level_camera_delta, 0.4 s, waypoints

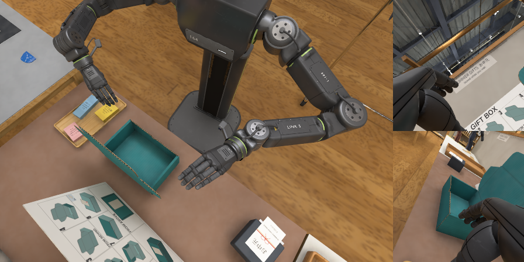R -279 725 484, 20 98 -6, 54 -16 -83, 81, tips 13 -10 103, 18 89 104, 3 90 105, -11 90 102, -24 88 86. L 20 553 133, -69 50 -53, 39 87 30, 81, tips 13 10 103, 18 -89 104, 3 -90 105, -10 -90 102, -24 -88 86. Base. Camera 861, 5 91 42, 100 -6 0

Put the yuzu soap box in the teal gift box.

R490531484501478514500t500500500r500500500 L500500500500500500500t500500500i500500500m500500500r500500500l500500500 B500499500
